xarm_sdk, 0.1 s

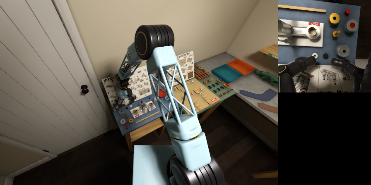R 569 318 62, -25 -7 -97, -48 88 6, 39, tips 0 -35 159, 30 125 157, 0 27 160, -30 125 157. Base. Camera 17 204 906, 64 1 -77, 1 -100 0
arm.set_servo_cartesian([568.7, 317.6, 62.3, 176.6, -14.5, -150.4])
arm.set_gripper_position(219)
arm.move_thumb(0.0, -35.4, 159.2)
arm.move_index(30.3, 124.6, 157.1)
arm.move_middle(0.0, 27.1, 160.1)
arm.move_ring(-30.3, 124.9, 156.7)
base.move(0.0, 0.0, 0.0)

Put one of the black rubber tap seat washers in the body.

arm.set_servo_cartesian([566.5, 327.8, 48.1, 176.1, -15.2, -151.2])
arm.set_gripper_position(180)
arm.move_thumb(0.0, -28.4, 158.2)
arm.move_index(30.3, 124.7, 157.4)
arm.move_middle(0.0, 26.1, 160.2)
arm.move_ring(-30.3, 125.0, 156.6)
